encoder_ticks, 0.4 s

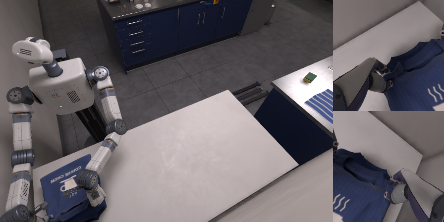R joints 59 12 -18 52 30 -95 3, 685 -220 116, -42 7 -90, 90 14 -41, 4, tips 15 37 124, 21 57 125, 4 56 126, -13 51 122, -27 53 109. L joints 61 0 -45 58 36 -90 51, 654 -13 111, -37 -23 -90, -90 -13 41, 5, tips 16 -38 124, 21 -57 125, 4 -58 125, -13 -54 122, -28 -55 109. Torso joints 710. Base. Camera 988 282 1183, -54 22 -81, 38 92 0
2718,2188,1840,2637,2388,971,2083,4,15,37,124,21,57,125,4,56,126,-13,51,122,-27,53,109,2740,2052,1539,2706,2452,1021,2625,5,16,-38,124,21,-57,125,4,-58,125,-13,-54,122,-28,-55,109,710,0,0,2048

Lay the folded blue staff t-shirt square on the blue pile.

2750,2165,1828,2522,2378,1018,2061,0,16,51,119,21,51,123,4,51,124,-13,51,121,-27,53,109,2764,2022,1533,2590,2469,1056,2581,0,17,-52,119,20,-50,123,4,-55,124,-12,-53,122,-28,-55,109,711,0,0,2048
